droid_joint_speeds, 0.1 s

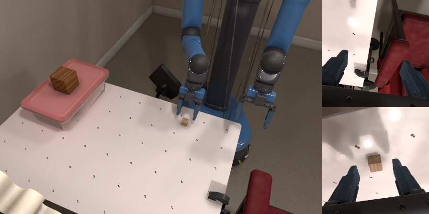R joints -22 10 99 -8 -91 21, 537 -65 48, 34 -1 -94, 1 100 0, 60. L joints -5 11 114 -2 -102 5, 557 179 141, 40 0 -91, 0 100 0, 94. Torso joints 636. Camera 1279 86 881, -64 -23 -73, -37 93 3

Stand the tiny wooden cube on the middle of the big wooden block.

[0.03, 0.05, -0.29, 0.01, 0.23, 0.01, 0.36, 0.00, 0.00, 0.00, 0.00, 0.00, 0.00, 0.00, 0.000]
